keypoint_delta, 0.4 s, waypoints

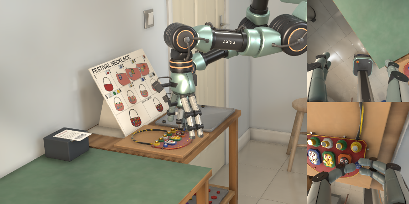R 84 671 1831, -5 99 -15, 32 16 93, 6, tips 0 -13 130, 12 9 131, -12 10 131. L 59 455 1286, 0 100 0, -41 0 91, 126, tips 0 75 145, 12 -74 147, -12 -74 147. Base. Camera 699, -1 29 96, 100 4 0

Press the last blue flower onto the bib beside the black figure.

R500503499502501505498499495t500503499i500498499m500498499 L500500500500500501500501501 B500500500
